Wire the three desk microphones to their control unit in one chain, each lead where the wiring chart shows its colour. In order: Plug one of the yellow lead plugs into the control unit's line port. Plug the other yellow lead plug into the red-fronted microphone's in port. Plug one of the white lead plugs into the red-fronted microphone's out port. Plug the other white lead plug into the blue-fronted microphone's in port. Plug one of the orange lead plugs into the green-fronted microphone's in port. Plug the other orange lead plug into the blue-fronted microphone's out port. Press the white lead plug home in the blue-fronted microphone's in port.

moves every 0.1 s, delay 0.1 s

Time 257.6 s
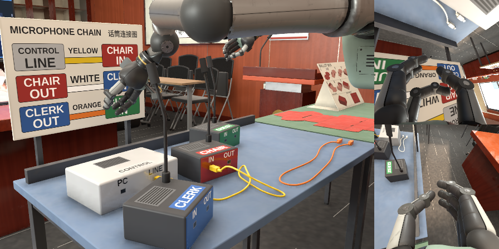C513 R545505643429559462441478577004t500488645i523510647m500510647r477510647e650470615 L442536485432573507473484405029t500508644i523474646m500462646r477519612e507482408

L490510484506485494500e497493506
L491510486506485494500e497497508
L492509488506485494500e496496509
L493509489506485494500e497494512
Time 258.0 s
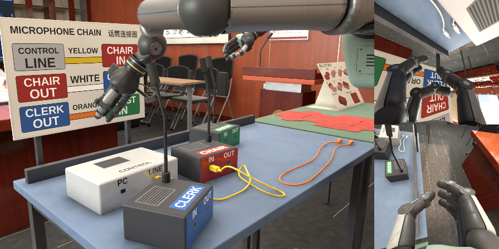C513 R545505643429559462441478577004t500488645i523510647m500510647r477510647e650469615 L437541479438579499495495400029t500508644i523474646m500462646r477519612e506480410

L492509491506485495500e496494512
L491509492506484495500e495493515
L492509493506485495500e497497516
L492508494506485495500e496498516
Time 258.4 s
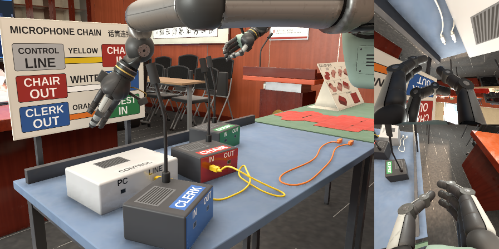C513 R545505643429559462441478577004t500488645i523510647m500510647r477510647e650469615 L433546475446584493518504402029t500508644i523474646m500462646r477519612e505477414

Re495499499 L492509494506484494500e496496519
L492507495506484495500
L492508495506485495500
L492510494506485495500
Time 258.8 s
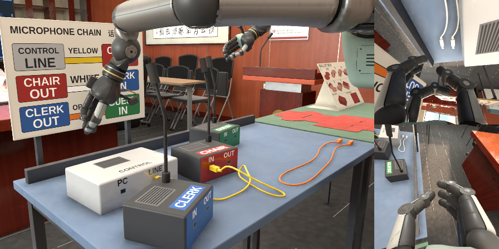C513 R545505643429559462441478577004t500488645i523510647m500510647r477510647e650469615 L430550473455589489541510409029t500508644i523474646m500462646r477519612e504476421

L491510494506485495500
L492511495506486495500
L495518495504490496500
L498524495502494498500
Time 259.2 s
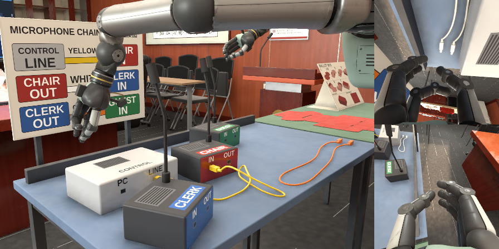C513 R545505643429559462441478577004t500488645i523510647m500510647r477510647e650470615 L426555471465593489560513421029t500508644i523474646m500462646r477519612e503478428

L500524497
L501518499
L501510500
hold
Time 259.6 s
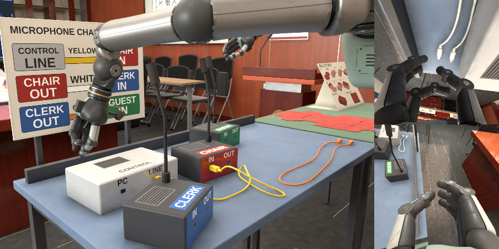C513 R545505643429559462441478577004t500488645i523510647m500510647r477510647e650470615 L425565470467594488563513423029t500508644i523474646m500462646r477519612e503482431

hold
L502499499
hold
hold
Lt500505501i500489500m500505500
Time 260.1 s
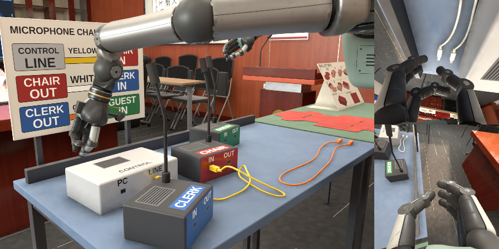C513 R545505643429559462441478577004t500488645i523510647m500510647r477510647e650470615 L425565470466593488563513423029t500508644i523474646m500462646r477519612e503483431

Li500483502
L501499499i500483501
Li500483500
Li500483499
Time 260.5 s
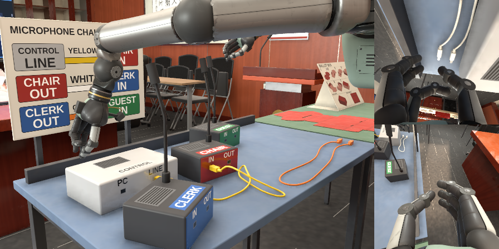C513 R545505643429559462441478577004t500488645i523510647m500510647r477510647e650470615 L425565470466593488563513423028t500512645i523462648m500466646r477519612e503483431

Li500486499
Li500490499
Li500493500
Li500494500
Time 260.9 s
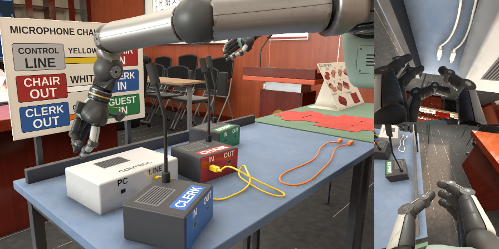C513 R545505643429559462441478577004t500488645i523510647m500510647r477510647e650470615 L425565470466593488563513423029t500513645i523442647m500466646r477519612e503483431

Li500494500
Li500494500
Li500495500
L501501499
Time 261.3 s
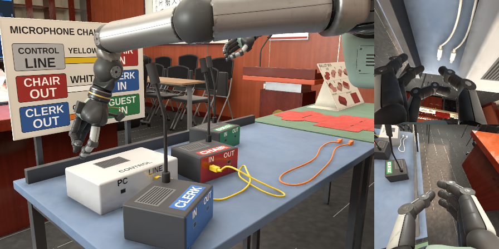C513 R545505643429559462441478577004t500488645i523510647m500510647r477510647e650470615 L425565470466593488563513423029t500513645i523434647m500467646r477519612e503483431

L502507499
L503514498500501499500
L502519498500502499500
L501520499500503499500
